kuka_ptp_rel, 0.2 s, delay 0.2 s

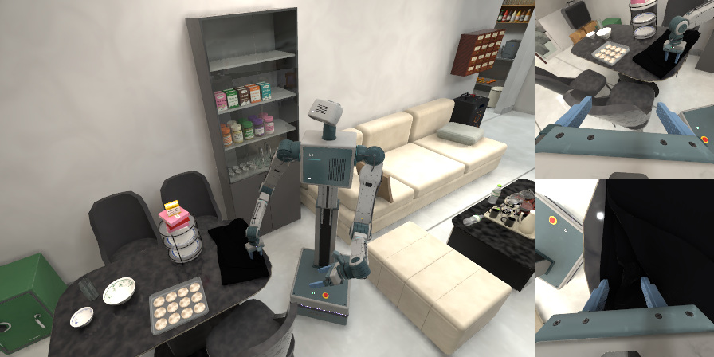R joints -15 26 98 25 -82 -42, 347 -404 776, 0 0 -100, 71 -71 0, 55. L joints 35 -5 78 54 -102 -90, 665 27 1100, 1 -83 -56, -94 19 -29, 110. Torso joints 915. Camera 1448 114 2162, -79 -28 -55, -28 96 -8

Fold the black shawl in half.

R: PTP_REL {A1 -0.41, A2 1.23, A3 2.69, A4 0.99, A5 -1.86, A6 1.40}
R: GRIP(59.8)
